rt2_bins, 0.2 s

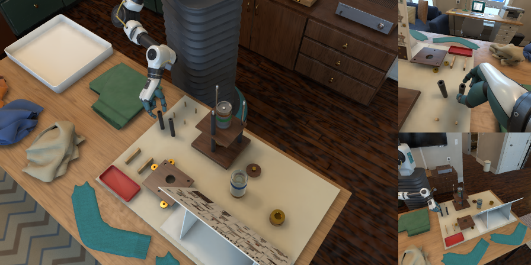R 419 -469 116, 49 8 -87, 17 -99 0, 20, tips 15 23 124, 15 71 125, 6 44 74, -10 40 66, -21 39 59. Base. Camera 1237 -745 1199, -49 27 -83, 53 85 -3

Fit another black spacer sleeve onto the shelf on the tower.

0 128 127 127 128 128 128 217 128 129 128 128 127 128 128 128 128 128 128 128 128 128 128 128 128 128
